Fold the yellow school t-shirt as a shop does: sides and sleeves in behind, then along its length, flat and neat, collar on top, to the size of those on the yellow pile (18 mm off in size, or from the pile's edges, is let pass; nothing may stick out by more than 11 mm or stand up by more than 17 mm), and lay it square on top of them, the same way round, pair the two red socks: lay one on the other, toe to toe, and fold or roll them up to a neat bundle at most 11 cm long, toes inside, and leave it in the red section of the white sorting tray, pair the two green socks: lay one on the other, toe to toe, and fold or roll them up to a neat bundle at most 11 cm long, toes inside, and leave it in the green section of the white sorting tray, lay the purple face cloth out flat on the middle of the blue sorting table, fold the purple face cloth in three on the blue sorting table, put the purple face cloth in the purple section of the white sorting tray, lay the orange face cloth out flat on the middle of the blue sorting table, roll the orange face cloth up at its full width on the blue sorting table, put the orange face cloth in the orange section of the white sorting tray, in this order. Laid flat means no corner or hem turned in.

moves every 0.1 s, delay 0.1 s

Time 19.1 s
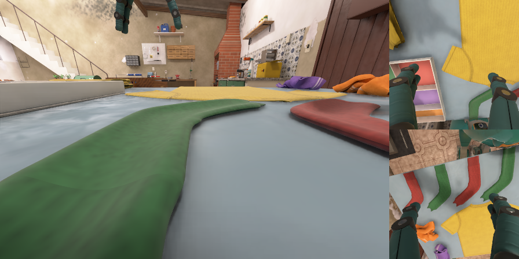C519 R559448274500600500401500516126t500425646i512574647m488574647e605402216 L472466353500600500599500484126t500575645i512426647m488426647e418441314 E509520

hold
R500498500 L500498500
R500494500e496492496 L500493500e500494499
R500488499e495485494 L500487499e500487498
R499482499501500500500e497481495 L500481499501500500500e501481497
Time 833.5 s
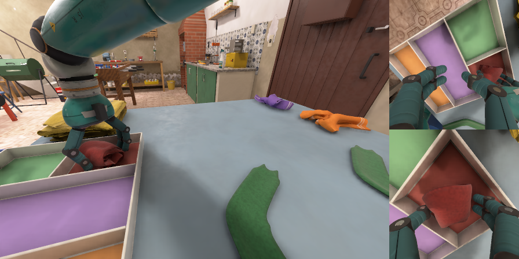C528 R446553318500600499547501588074t500454645i512545647m488545647e509477283 L422524288500600500527500596027t500523646i512478647m488478647e385431233 E486529

R499490500t500493500i500507500m500507500
R500488500t500497500i500504500m500504500
R501486501t500494500i500506500m500506500
R501485500
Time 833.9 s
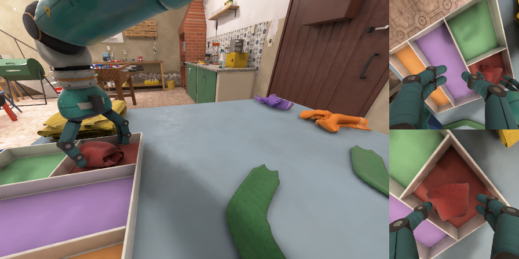C528 R445548318500600499547501588086t500448645i512551647m488551647e510474284 L422524288500600500527500596027t500523646i512478647m488478647e385431233 E486529

R501482500
R502480500
R504480499
R505480499
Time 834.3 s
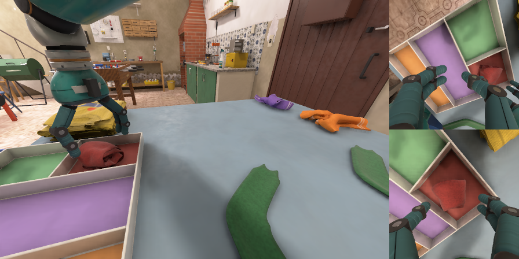C528 R446540318500600499547500588091t500445646i512553647m488553647e513469287 L422524288500600500527500596027t500523646i512478647m488478647e385431233 E486529

R504481499
R503483500
R502489500
hold
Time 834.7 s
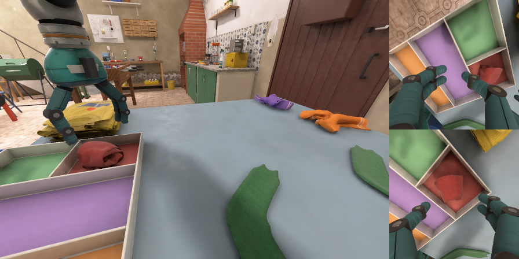C528 R448533318500600499547500588091t500445645i512553647m488553647e516464289 L422524288500600500527500596027t500523646i512478647m488478647e385431233 E486529

hold
hold
B499499500
B497495500
B494490500
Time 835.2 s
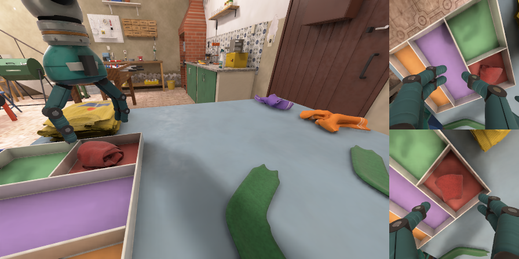C528 R448533318501600499547501588091t500445645i512553647m488553647e516464289 L422524288500600500527500596027t500523646i512478647m488478647e385431233 E486529

B490485500
B486481500
B484476500
B481472501
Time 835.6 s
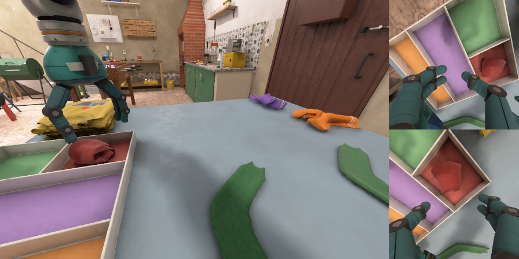C528 R448533318501600499547500588091t500445645i512553647m488553647e516464289 L422524288500600500527500596027t500523646i512478647m488478647e385431233 E486529

B479469501
B477466500
B476465500
B475463500
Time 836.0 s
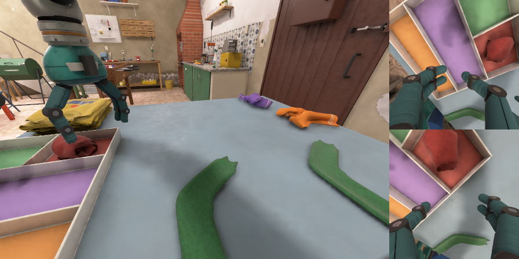C528 R448533318500600499547501588091t500445645i512553647m488553647e516464289 L422524288500600500527500596027t500523646i512478647m488478647e385431233 E486529

B475463500
B475463501
B476464501
B477465500
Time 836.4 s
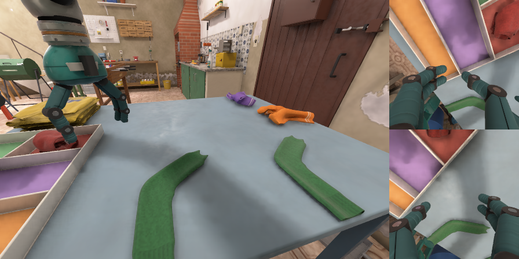C528 R448533318500600499547501588091t500445645i512553647m488553647e516464289 L422524288500600500527500596027t500523646i512478647m488478647e385431233 E486529

B479468500
B480471500
B483475500
B486479500
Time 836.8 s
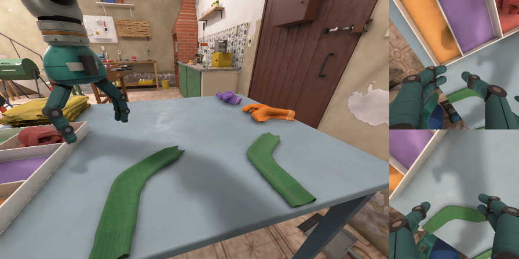C528 R448533318500600499547501588091t500445645i512553647m488553647e515464289 L422524288500600500527500596027t500523646i512478647m488478647e385431233 E486529

B488482501
B491487501
B495493500
hold
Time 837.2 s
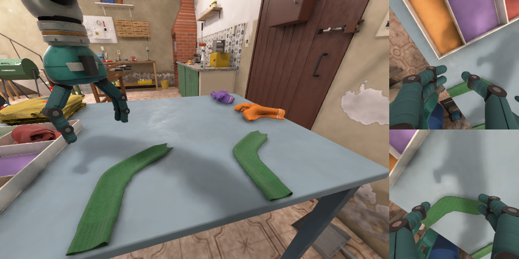C528 R448533318500600499547501588091t500445645i512553647m488553647e515464289 L422524288500600500527500596027t500523646i512478647m488478647e384431233 E486529

L498501501500500500500
hold
hold
hold
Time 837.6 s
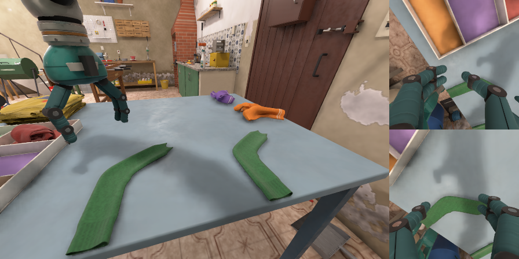C528 R448533318500600499547501588091t500445645i512553647m488553647e516464289 L422524288500600500527500596027t500523646i512478647m488478647e385431233 E486529

hold
hold
hold
E497507
E491519
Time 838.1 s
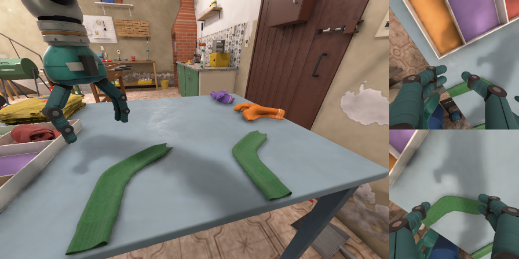C529 R448533318500600499546501589091t500445645i512553647m488553647e516464289 L422524288500600500527500596027t500523646i512478647m488478647e385431233 E485529

E487526
E489522
hold
hold
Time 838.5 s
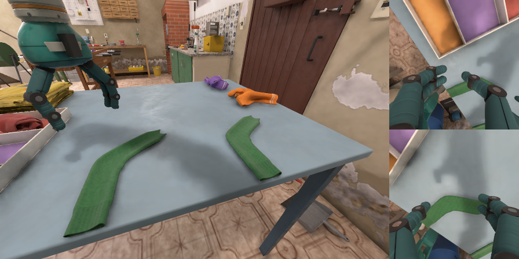C534 R444531316500600499542501591091t500445645i512553647m488553647e513462291 L419522285500600500523500597027t500523646i512478647m488478647e385429228 E483534

hold
hold
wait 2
R507500503500501500500t500507500i500496500m500497500 L508501501500499500500t500501500i500499500m500499500
R516500507t500515500i500488500m500489500 L517502502500497500500
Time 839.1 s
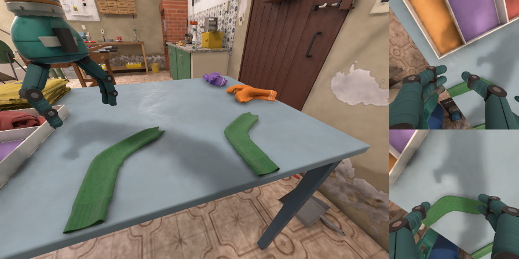C534 R444530316500600499543500590089t500447646i512553647m488553647e514461292 L420522285500600500522500598028t500523646i512478647m488478647e385429229 E483534

R526500512500502500500t500513500i500488500m500489500 L528502503500495500500t500501500
R533500514500503500500t500507500i500488500m500489500 L536501504500495500500
R537499515500504500500t500502500i500489500m500488500 L540502504500494500500
R537499515500504500500t500502500i500495500m500490500 L541502504500494500500e524494525
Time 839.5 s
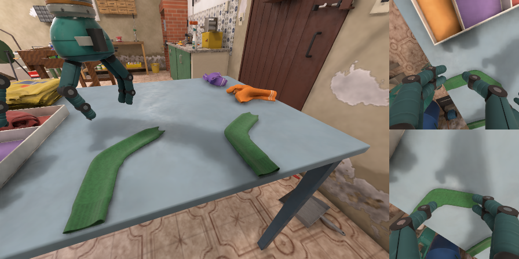C534 R457530322500600500546500589063t500458646i512538647m488540647e527459300 L435523286500600500514500599029t500524646i512477647m488477647e392427237 E483534

R536500515500503500500t500503500i500495500m500495500 L539503503500494500500
R536501515500503500500t500504500i500497500m500497500 L537503504500494500500
R535502514500504500500t500505500 L537505505500494500500
R533500514500504500500t500505500 L538505506501493499500
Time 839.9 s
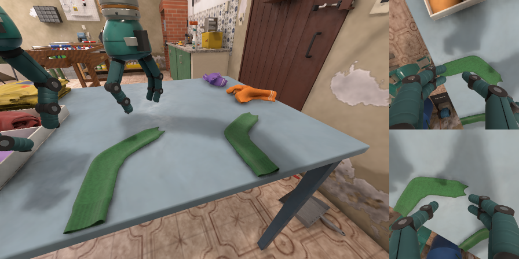C534 R473531328500600500551500586054t500462646i512534647m488534647e542457304 L451525288499600500505500600029t500524646i512477647m488477647e403426247 E483534

R534500515500503500500i500497499m500497499 L537506506500493499500
R535500515500503500500t500503500i500497500m500496500 L536505505500494500500t500502500i500498500m500498500
R536500514500504500500t500505500i500495500m500495500 L537504504500495500500e531499518
R536501513500504500500t500505500i500496500m500495500 L539503502500495500500t500502500i500498500m500498500
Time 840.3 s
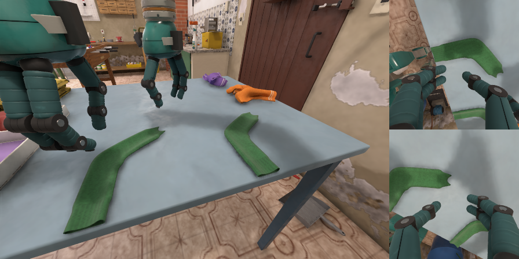C534 R488531334500600500555500583046t500467646i512531646m488530647e556456306 L467527290500600500496500600032t500525646i512476647m488476647e415427256 E483534

R536503514500503500500t500505500i500495500m500495500 L540504503500495500500
R535504515499503500500t500501500i500499500m500499500 L541507504499495499500
R535503515500503499500t500504499i500497500m500497499 L541507505499495499500
R534502515500504499500t500503500m500498500 L540506506500495500500
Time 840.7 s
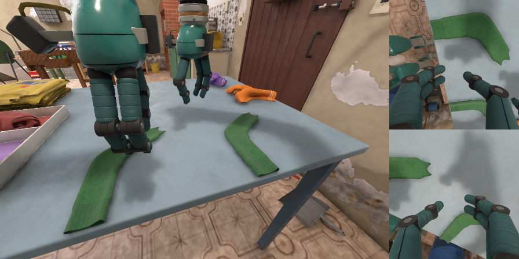C534 R503532340500600500559500580038t500471646i512527646m488526647e568456306 L485529291500600499488501599034t500526646i512475647m488475647e429430263 E483534

R534502514500504500500t500503500 L539505505500495500500
R535504513500504500500t500506498i500496499m500495499 L539506504500495499500
R535506512500503500500t500501500i500499500m500500501e523498497 L539507504500495499500
R534506512500503500500t500499500m500501500 L538508504500495500500
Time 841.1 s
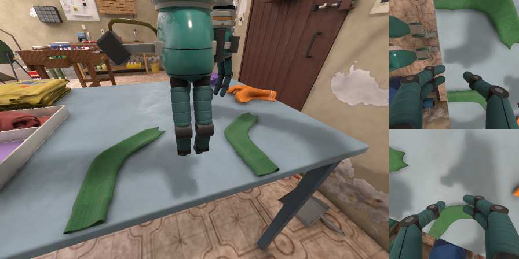C534 R518534346500600500564500577030t500476644i512524646m488523646e578456305 L502532293500600498481502598034t500526646i512475647m488475647e444434267 E483534

R534506512500503500500 L538508502499495500500
R534505511500504500500 L538506501500495499500
R534507511500503500500 L536508502500495499500
R533509511500503500500 L534511504500496500500
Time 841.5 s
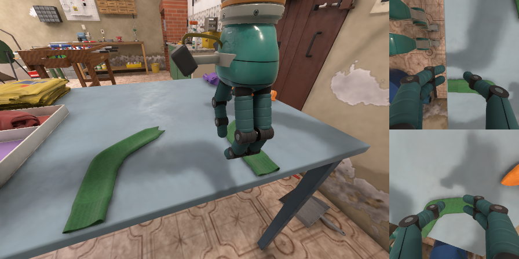C534 R533536351500600500567500574033t500474645i512525646m488525646e587457303 L518535294501600497473503596034t500526646i512475647m488475647e458439269 E483534

R532512511 L533515504
R531515511 L532518504
R526516510 L528518504
R520516508 L524517503
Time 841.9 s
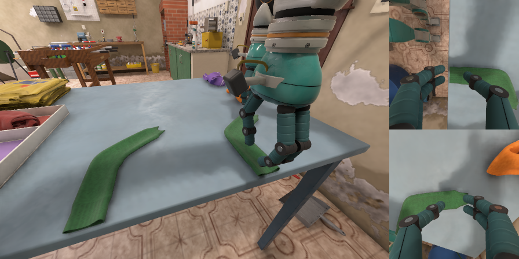C534 R545541355499600500569500573034t500474645i512525646m488525646e591459301 L530541296500600497472503596034t500526646i512475647m488475647e468447269 E483534

R514512505 L517513502
R510509503 L511510501
R505504501 L506505501
R502502500
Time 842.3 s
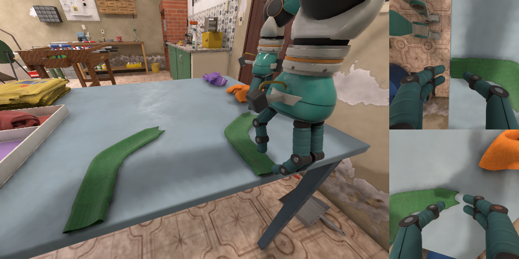C534 R550546357499600500569500573034t500474645i512525646m488525646e594463301 L537546296500600497472503596034t500526646i512475647m488475647e477455268 E483534

R500500500
hold
hold
R500502500 L500501501
R500505499 L499503502
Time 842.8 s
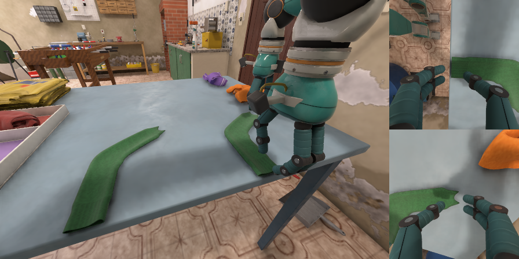C534 R551546357499600500569500573034t500474645i512525646m488525646e594463301 L537546297501600498472503596034t500526646i512475647m488475647e477455268 E483534

R500507498500500499500 L499507503
R499508498 L500509503
R499509498 L501509502
R500509499 L502507502
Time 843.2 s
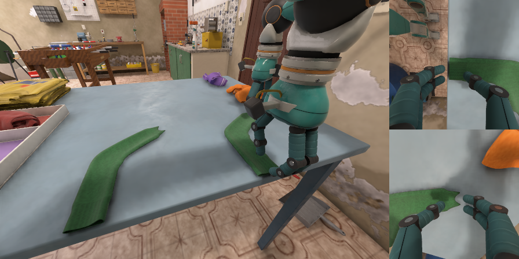C534 R550550356500600500568500573034t500474645i512525646m488525646e593464301 L537550298500600497472503596034t500526646i512475647m488475647e478458268 E483534

R500507499 L501505502500499500500
R500505499 L500504502
L500502501
hold
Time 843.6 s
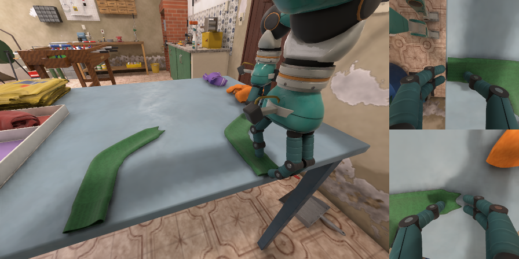C534 R550552356500600500568500573034t500474645i512525646m488525646e593465301 L537551298501600497471503596034t500526646i512475647m488475647e478459267 E483534

hold
hold
R500501501 L500501500
R500502501 L500502500
R500503500 L500503500
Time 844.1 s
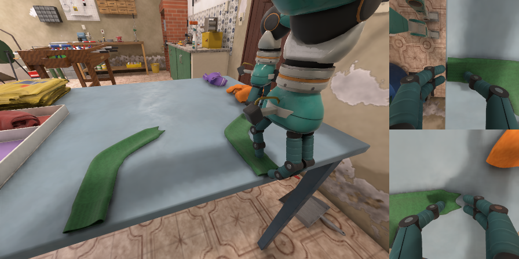C534 R550552356500600500569500573034t500474645i512525646m488525646e593466301 L537552298500600497471503596034t500526646i512475647m488475647e478460267 E483534

R500503500 L500503500
R500503500
R500503500 L500502500
L500502500
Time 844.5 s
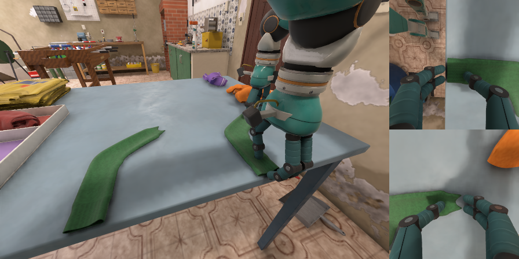C534 R550553356500600500569500573033t500474645i512525646m488525646e593466301 L537553298500600497471503596034t500526646i512475647m488475647e479461267 E483534

Rt500499501 L500502500
L500502500
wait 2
Rt500501500i500499500m500499500 Lt500498500i500502500m500502500
R500503499t500505499i500497499m500496499 L500502501t500495499i500504499m500504499
R499502498t500500501i500501500m500500501 L499502502t500499500i500501500m500501500
R499502498t500503500i500498500m500498500 L499501502t500496499i500503499m500503499
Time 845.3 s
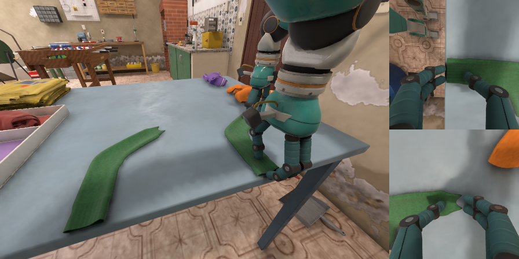C534 R550553355500600500568500573029t500477645i512523646m488523646e593466301 L537553299500600498471502596029t500523645i512477646m488477646e479461267 E483534

R499502499t500505499i500495499m500496499 L499501502t500494499i500505499m500505499
R499502498t500507498i500493499m500493498 L499502503t500493498i500506498m500506498
R499502498t500507498i500494499m500494498 Lt500494499i500505499m500505499
R499501498i500496499m500495499 L500501502t500495499i500504499m500504499
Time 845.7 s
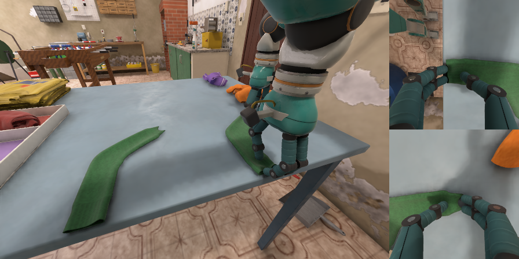C534 R549553355500600500569500573020t500482643i512519645m488519645e593466301 L537553300501600498471502596019t500518643i512482645m488482645e479462267 E483534

R499501498t500504500i500496500 L500501502i500503500m500503500
R499501499t500503500i500497500m500497500 L499501502t500497500i500503500m500503500
R499502499i500497500m500497500 L499501503i500503500m500503500
R498502498t500503500i500497500m500497500 L499502503t500497500i500503500m500503500
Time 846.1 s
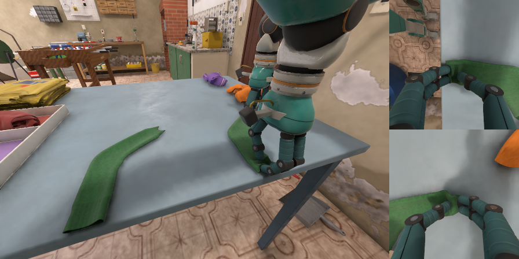C534 R549553354500600500569500573011t500487643i512515645m488515645e593466301 L536553301500600497471503596011t500513643i512485645m488485645e479462267 E483534

R498502498m500497500 L500502503i500503500m500503500
R499502498t500502500i500497500m500497500 L500501502t500498500i500503500m500503500
R499502498t500502500m500497500 L499501502i500503500m500503500
R498502498i500497499 L499502503t500499500
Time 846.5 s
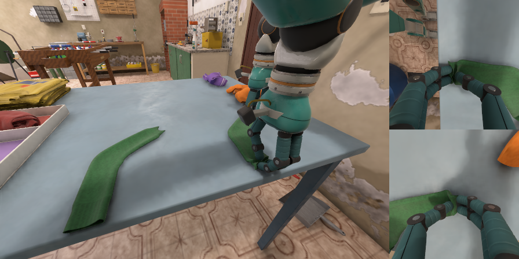C534 R548554353500600500569500573004t500490642i512512645m488512645e593466301 L536554302500600497471503596004t500510642i512489645m488488645e479463267 E483534

Rt500502500m500498499 Lt500498500i500503499m500503499
R499503499i500497500m500498500
Rm500498500
R500502500i500498500m500498500 Li500502500m500503500
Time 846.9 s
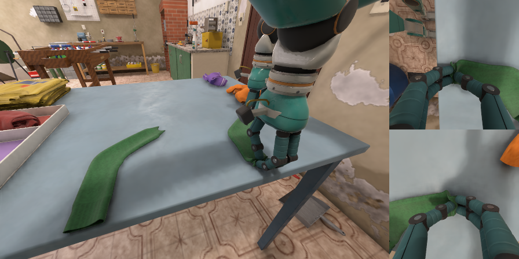C534 R547554353500600500569499573000t500493642i512509645m488509645e593466301 L536554302501600497471503596000t500507642i512491644m488491645e479463267 E483534

Rt500501501m500498500 L500502500
Ri500498500m500498500 Lt500499501
Li500502500
Rt500502500i500497500m500497500 Lm500502499
Ri500497499m500496499 L500503500t500498500i500503499m500503499
hold
Rt500503499i500497499
Li500503499
R500502500 L501502499
R500499500 L501499499
R500494500 L501495499m500503499
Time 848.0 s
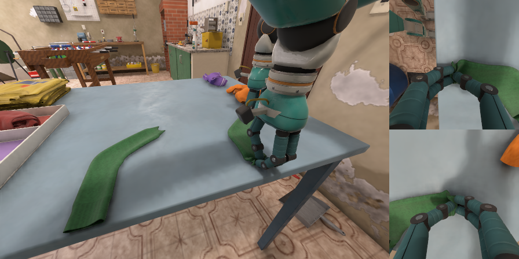C534 R547553353500600500568500573000t500494643i512508645m488509645e593466301 L536553302501600497471503596000t500507643i512492645m488492645e479463267 E483534

R501489500 L501489499i500503499m500503499
R500485499i500497499 L501485499t500497499m500503499
R499485499 L499485498
R498486499 L498485498m500503499
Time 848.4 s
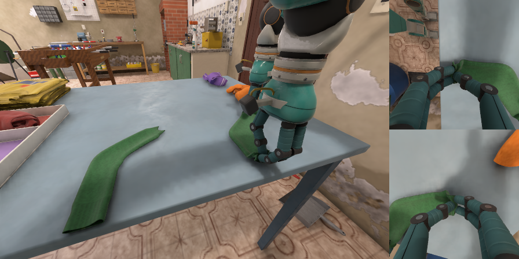C534 R547548352500600500569500573000t500493643i512508645m488508645e594463301 L536548302500600498471503596000t500507643i512493645m488492645e478459268 E483534

R496486499 L496485498i500503499
R494486499 L494486497
R493487499 L492486496
R492487499 L491487497
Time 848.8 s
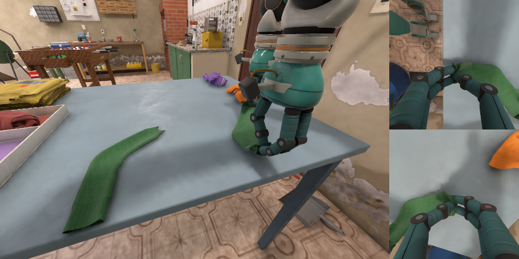C534 R546542352500600500568500573000t500493643i512508645m488508645e594460300 L534542301501600498471502596000t500507643i512493645m488492645e475454268 E483534

R492488499 L492489497
R493491498 L493491496
R494493498 L494493497
R496496499 L496495498
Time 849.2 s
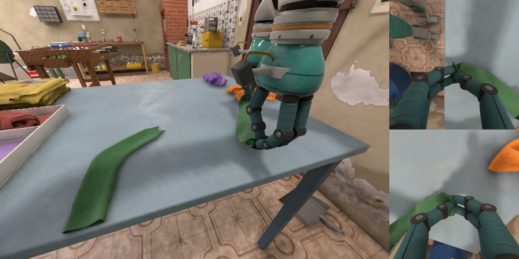C534 R542537351500600500569500573000t500493643i512508645m488508645e593458301 L531537299501600498471502596000t500507643i512493645m488492645e470448269 E483534

R498498499
hold
hold
hold
hold
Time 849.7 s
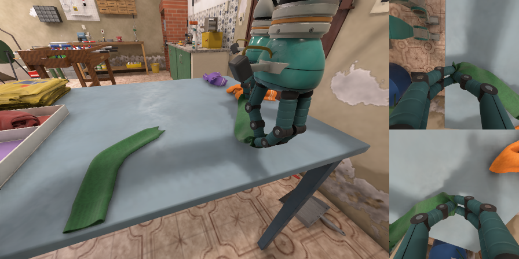C534 R542536351500600500568500573000t500493643i512508645m488508645e593457301 L530537299501600497471503596000t500507643i512493645m488492645e470447269 E483534

R493499499 L494498498
R485496497 L487495496
R478493494 L479492494
R473491492m500496499 L473492491
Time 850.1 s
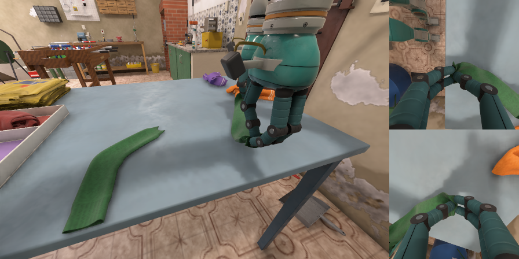C534 R536535350500600500569500573000t500493643i512508645m488508645e590457302 L525535297500600497471503596000t500507643i512493645m488492645e465443269 E483534

R470491491 L469492490
R469492489i500497499 L468492491
R468493489e480494505 L468493491
R467493490t500504499 L468495492
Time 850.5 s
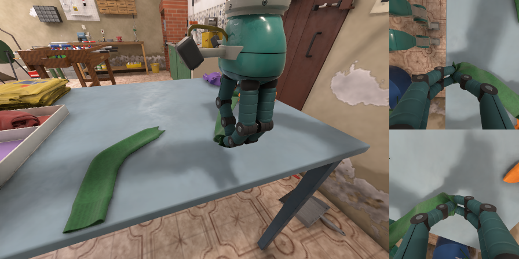C534 R525532346500600500569500573000t500493643i512507645m488508645e585456303 L513532294501600498471502596000t500507643i512493645m488492645e455437269 E483534

R468495492 L469497493
R469498492 L469498493
R470499492i500496499 L469498493
R471499491 L469498493
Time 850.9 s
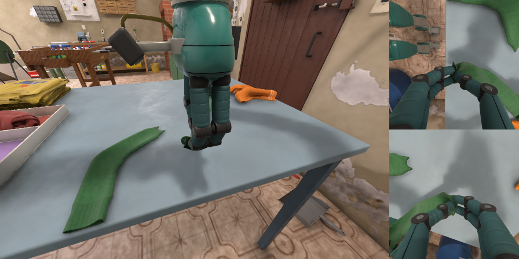C534 R511530342501600500569500573000t500494643i512508645m488508646e575455306 L500530291501600498471503596000t500507643i512493645m488492645e443432267 E483534

R471499490m500496498 L470498491
R470499490t500504498 L470499490
R470500491i500496498m500495498 L470501490
R469500492 L468502490e476493489
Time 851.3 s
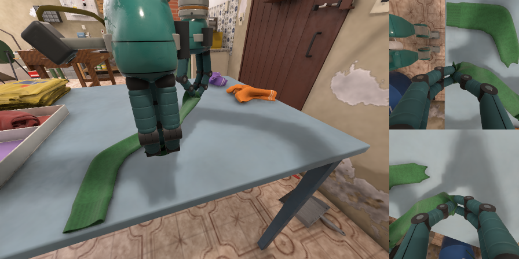C534 R497530338500600500569500573000t500494643i512507646m488508645e563456307 L485530287501600498471503596000t500507643i512493645m488492645e429428263 E483534

R469500491 L468501489e475492487
R468500490 L468499488e475493486
R469502490 L469501489e475496487
R470501491 L470501491e475497487
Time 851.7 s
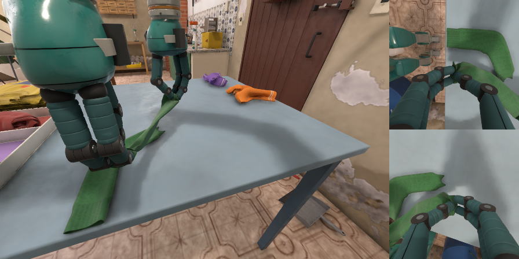C534 R483530334501600500568500573000t500493643i512507646m488508645e551457306 L471530282501600498471503596000t500507643i512493645m488492645e418426257 E483534

R470501492 L470500492e475497486
R470501492 L469500492e476497484
R473500492 L473500492
R478499493 L478500493
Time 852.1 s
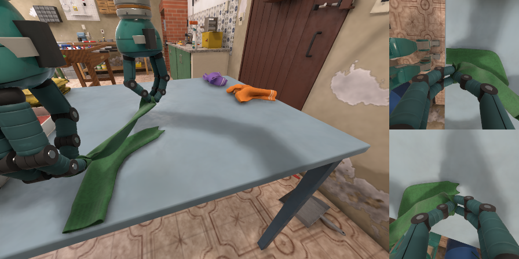C534 R471530331500600500569500573000t500493643i512507646m488508645e539458304 L459530279501600498471502596000t500507643i512493645m488492645e408425251 E483534

R483502494 L484502494
R488501497 L489501496
R494500499 L494500499
R498500499
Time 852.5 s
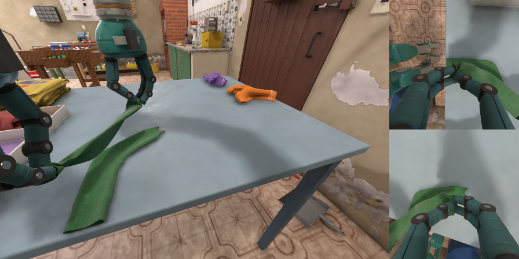C534 R465530329501600500568500573000t500493643i512507646m488508645e534459302 L454531277501600497471503596000t500507643i512493645m488492645e404425248 E483534

L500500500
hold
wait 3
R496500501 L497500501
R493500503 L493500502
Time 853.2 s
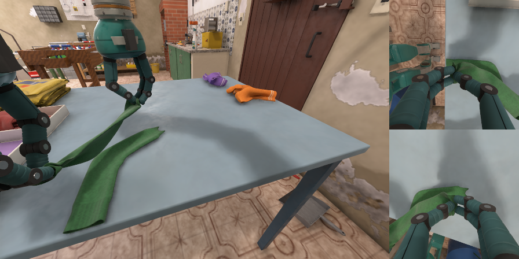C534 R465530329500600500569500573000t500493643i512507646m488508645e533460302 L453531277501600497471503596000t500507643i512493645m488492645e404425247 E483534

R489500504 L490501504
R487501505 L488502505
R488502506 L488503505
R490503505 L489504505
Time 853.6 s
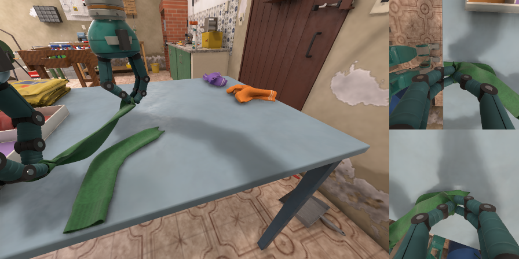C534 R460531331500600500569500573000t500493643i512507646m488508645e526462299 L449531279501600497471503596000t500507643i512493645m488492645e401426246 E483534

R492504503 L491505504
R493506501 L492506503
R495509501 L494508502
R497512501 L497511501
